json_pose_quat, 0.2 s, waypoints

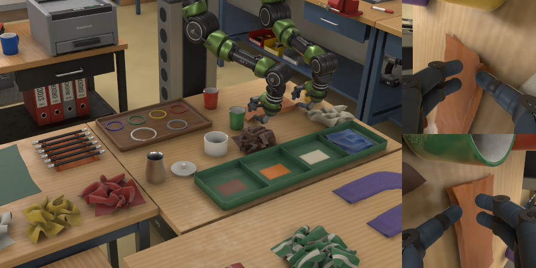R 428 -25 42, -75 1 -66, -66 1 75, 15, tips 0 -16 146, 12 15 146, -12 15 147. L 429 191 42, -75 0 -67, 66 12 -74, 14, tips 0 16 146, 12 -15 147, -12 -15 146. Base. Camera 1860 -1159 1003, -73 46 -50, 52 85 1
{"right": {"position": [0.428, -0.025, 0.042], "rotation": [0.289, 0.641, -0.649, -0.290], "gripper": 0.015, "thumb": [0.000, -0.016, 0.146], "index": [0.012, 0.015, 0.146], "middle": [-0.012, 0.015, 0.147]}, "left": {"position": [0.429, 0.191, 0.042], "rotation": [0.307, -0.607, -0.682, 0.270], "gripper": 0.014, "thumb": [0.000, 0.016, 0.146], "index": [0.012, -0.015, 0.147], "middle": [-0.012, -0.015, 0.146]}, "base": [0.000, 0.000, 0.000]}

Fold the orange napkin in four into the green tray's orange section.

{"right": {"position": [0.438, -0.025, 0.059], "rotation": [0.252, 0.656, -0.666, -0.251], "gripper": 0.014, "thumb": [0.000, -0.016, 0.145]}, "left": {"position": [0.439, 0.191, 0.060], "rotation": [0.268, -0.617, -0.702, 0.233], "thumb": [0.000, 0.017, 0.145], "index": [0.012, -0.016, 0.147]}}
